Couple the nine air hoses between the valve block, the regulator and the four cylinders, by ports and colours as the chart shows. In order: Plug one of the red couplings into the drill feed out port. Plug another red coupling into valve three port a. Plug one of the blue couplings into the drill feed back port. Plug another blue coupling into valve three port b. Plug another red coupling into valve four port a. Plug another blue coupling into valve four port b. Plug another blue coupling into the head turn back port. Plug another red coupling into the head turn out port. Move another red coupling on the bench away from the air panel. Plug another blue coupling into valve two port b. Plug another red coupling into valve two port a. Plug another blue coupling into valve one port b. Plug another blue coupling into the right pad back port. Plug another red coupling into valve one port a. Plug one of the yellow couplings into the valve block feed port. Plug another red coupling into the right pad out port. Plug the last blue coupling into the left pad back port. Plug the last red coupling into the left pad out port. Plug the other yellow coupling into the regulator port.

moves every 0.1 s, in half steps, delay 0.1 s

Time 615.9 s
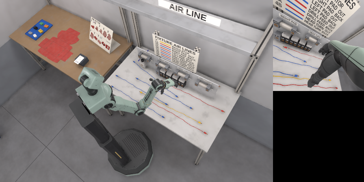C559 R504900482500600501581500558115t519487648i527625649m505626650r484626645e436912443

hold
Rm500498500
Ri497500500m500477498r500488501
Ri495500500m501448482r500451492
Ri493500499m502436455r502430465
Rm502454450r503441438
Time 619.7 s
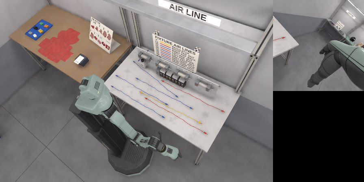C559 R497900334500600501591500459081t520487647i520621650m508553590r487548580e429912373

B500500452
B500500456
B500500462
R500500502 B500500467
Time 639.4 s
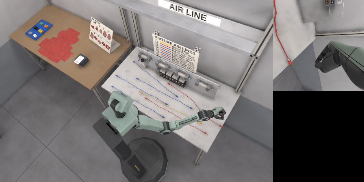C559 R616938420562570465550499587000t519548648i522564651m508552589r487548579e490929402

R498498498502500500500t503527489i505472488m500500496r500500497
R497500496t504529487i506471486
R502512498502502500500t503515493i503485493m500500499r500500499
R504524497502506500500t502494499i499507499m500500503r500500502
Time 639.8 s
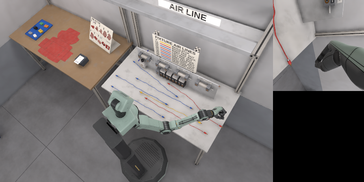C559 R616938420562571466550498587000t518550648i522561650m508553586r487548577e490929402

R501536492502508500500t502482500i497522501r500500503
R500544486504510497500t500482502i497518501
R501552484505512495500
R502560487506514497500
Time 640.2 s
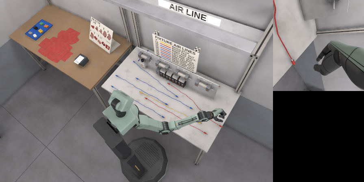C559 R616946417560571463556495583013t519534649i521580651m508553589r487548580e486932402

R503562491506516497500t500499500
R501562496505514495500
R498564498504508497500
R498560500
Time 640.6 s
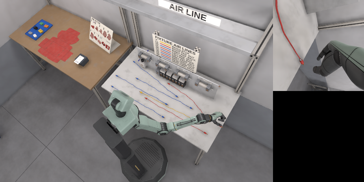C559 R616961415558571460564491576016t519532649i521581650m508553589r487548580e482934402

R498556500
R498548500500500498500
R498534502
R500520502
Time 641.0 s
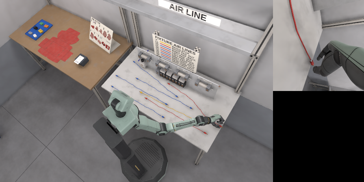C559 R616972416558571460565490576016t519532649i521581650m508553589r487548580e481935402

R500510500
hold
hold
hold
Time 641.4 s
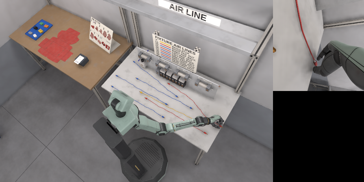C559 R616974416558571460565490576016t519532649i521581650m508553589r487548580e481935402

hold
R500500500
R500502500
R500504500
R500504500
R500504500
R500504500
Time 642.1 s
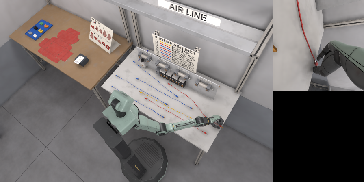C559 R616975416558571460565490576016t519532649i521581650m508553589r487548580e481935402

R500504500
R500504500
Rt502499500
hold
R500504500
Rt503499500
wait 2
Rt503502501i500496500
Rt502504501i500494500
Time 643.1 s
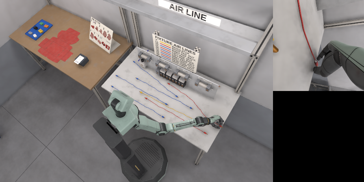C559 R616975416558571460565490576016t518532648i521580651m508553589r487548580e481935402

Rt501505500i500493499
Rt502506500i501493500
Rt502507500i501494500
Ri501495500
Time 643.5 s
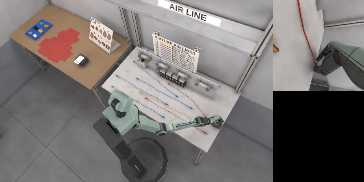C559 R616975416558571460565490576006t517537649i521571651m508553589r487548580e481935402

Rt502506500i500494500
Rt502507500i501495500
R500504500t502503499i500498499
Rt502506498i501495498m500500499r500500499
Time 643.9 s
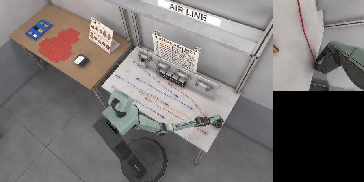C559 R616975416558571460565490576001t518540650i522568651m508553589r487548580e481935402

Rt502509497i501492497m500500496r500500496
hold
Rt503509498i502491497m500500496r500500496
R500504500m500500496r500500497
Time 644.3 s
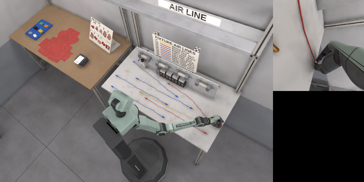C559 R616975416558571460565490576000t517541649i522568650m508553585r487548576e481935402

Rm500500496r500500497
Rm500500496r500501497
hold
Rm500500496r500501497
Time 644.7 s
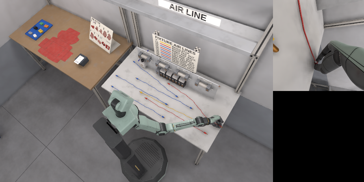C559 R616975416558571460565490576000t518541649i522568650m508553580r487549572e481935402

hold
Rm500501497r500501497
hold
hold
Rr500501499
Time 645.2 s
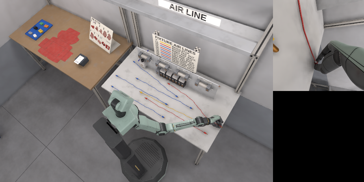C559 R616975416558571460565490576000t518541649i522568650m508554576r486551568e481935402

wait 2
R498500500
R498496500
R500492500t502507498i500493498
R500486500t502505499i500495499m500500501r500500501
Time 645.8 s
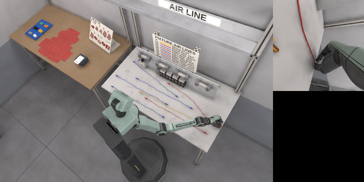C559 R616975416558571460565490576001t518541649i522568650m508554576r486551568e480935402

R500480500m500499503r500499503
R500480500m500499504r500499504
R500488500m500499504r500499503
hold
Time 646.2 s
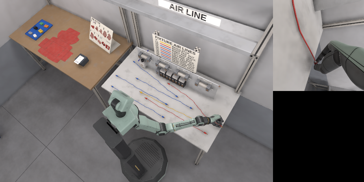C559 R616971416558571460565490576001t519541649i522568651m508553580r487550571e481935402

hold
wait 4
Rt500505498m500500501r500500501
hold
hold
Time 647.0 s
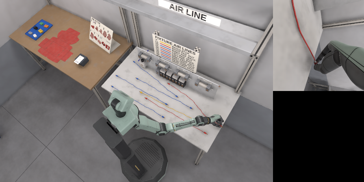C559 R616971416558571460565490576001t518540649i522568651m508552582r487550572e481935402

hold
hold
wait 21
R497490496
R495482493
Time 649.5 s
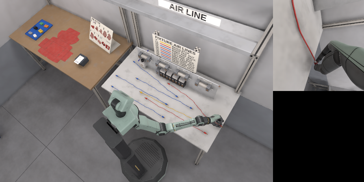C559 R616971416558571460565490576001t518540649i522568651m508552582r487550573e480935402

R490472490498502502500
R485462486
R483454483498502502500
R480450477498502502500i501494498
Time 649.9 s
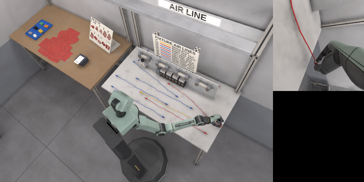C559 R613964413557571459565491575001t518540649i522568651m508552582r487550573e479936401

R481448475498502502500t500507499i501493498m500500499r500500499
R481448475498502502500i501492497m500501498
R481448475496504503500t501509498m500501497r500500498
R479450475i502492497m500500497r500501497
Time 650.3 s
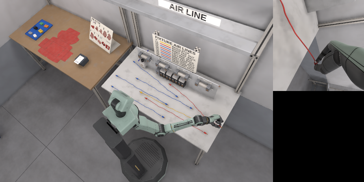C559 R609952407556571457566493574001t517540649i522567650m508553581r487550572e478936399

R481448475498502502500t502510497m500500497
R481450471m500501497r500501497
R480450469498502502500t502509498i501492497
R480452469
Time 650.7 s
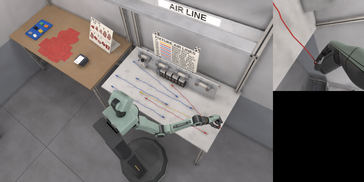C559 R604941401554571456567495574000t518541649i523567650m508554577r486551568e478936397

R482452467498500502500
R484454464
R484454464
R481454463498500502500
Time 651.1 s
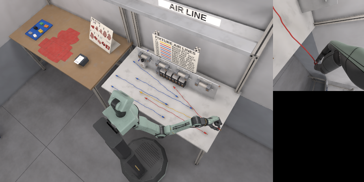C559 R600931394554571455567496574001t518541649i522567650m508554576r486551568e480935394

R482454465
R484454464498502500500
R484454464
R484454464498500502500t502507498i501493498
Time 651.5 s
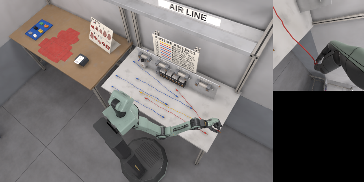C559 R596920386553571454568497574001t518541649i522567650m508554576r486551568e483934391

R483456462t502508498i501492498
R483456462498500502500t502509498
R485464470498496502500t502507498i501492498
R488474480498490502500t502508498i501492497
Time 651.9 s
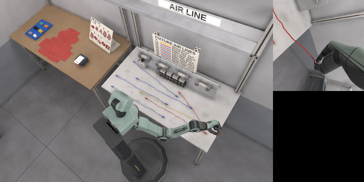C559 R592910378553571454567498574001t518541649i522567651m508554576r486551568e487930387

R489490494498482502500t502507498
R488502510498476502500t501505498i500495498m500499501r500500502
R485508521500474500500t501505499i500496499m500499503r500499503
R480510528502472500500m500499504r500499504
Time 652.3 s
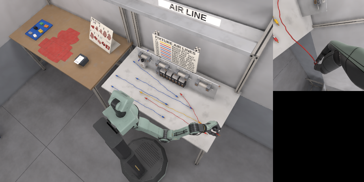C559 R589909378559571462555500584001t518540649i522567650m508554577r486551569e487930383

R475510533500472500500r500499503
R474512539500472502500
R471514544500474502500t501506498i501493498
R471516546500474500500t501507498r500500499
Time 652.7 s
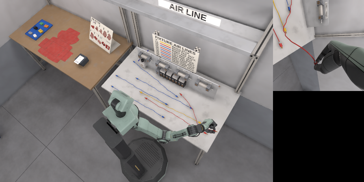C559 R584911387566571475536500593001t518541649i522568651m508553580r487550572e484932383

R470516548502474500500t501506498i501494498m500500499
R470516548502476502500t501507498i501493497
R472516549500476502500t501508498r500500499
R472514549500476502500t501509498i501492498m500500498r500501498
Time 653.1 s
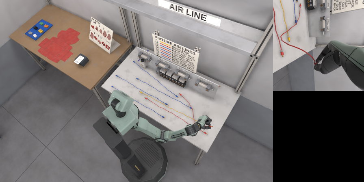C559 R578915398569571488517500598000t518540649i522567650m508553580r487550571e480935385

R472512549500476500500t501508498i501493498
R474512549502476500500i501492498m500501498r500501498
R474514551502476502500
R474514551500474502500t502508498m500500499
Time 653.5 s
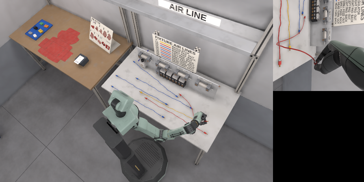C559 R572918410570571501499499600000t518541649i522567650m508554578r487551569e477937388

R476512551500474500500t501506499i501494498
R478512548500474500500m500499501r500499501
R480510550500474502500
R483510552502476502500t502508498
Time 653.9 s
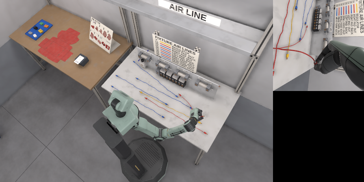C559 R567921422569571515479500598001t518540649i522567650m508553578r487551569e477937391

R485510555502478502500t502505499i501496499m500500502r500500502
R485510555500480500500m500500503
R487508557500480500500t501505498r500499503
R489508557500480500500
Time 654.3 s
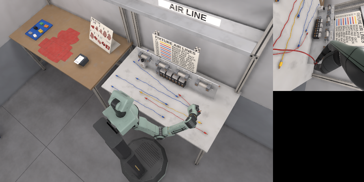C559 R563923435565571526463500593001t518540649i522567651m508553580r487550571e478937394

R491508556500480500500
R491508556500480502500
R492506558502482502500
R494508558502482500500
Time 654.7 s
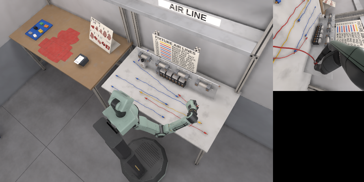C559 R561925448560572535450499586001t518541649i522567651m508553581r487549573e480935399

R495508556500482500500
R496506558500480500500
R498506557500482500500
R500506557500482500500
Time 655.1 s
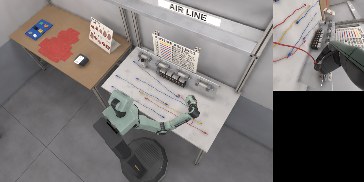C559 R560926462554572544438499578001t518541649i522567651m508553581r487549573e483933404

R500504559502482500500
R498504559502482500500m500500501
R500504557500482500500t501505499
R500506557500484500500
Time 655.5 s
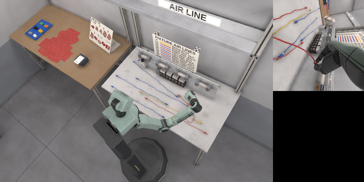C559 R560928475548572551428499569001t518541649i522567651m508553582r487549573e488929410

R501504553500486500500
R502502544500488500500t501506499i501494498
R501502532502490500500t501507499i501493498m500500499r500501499
R502502522502492500500t501505499i500495498
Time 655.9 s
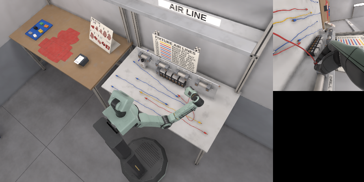C559 R560929487542572556421499561000t518541649i522567650m508553582r487549573e491925415

R502500512
Rr500500501
Rm500500501r500499501
hold
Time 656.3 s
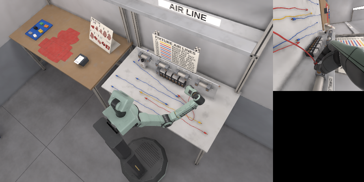C559 R561929489540571557419499559001t518540649i522567650m508553581r487550572e492925416

hold
hold
hold
R500500502498500500500
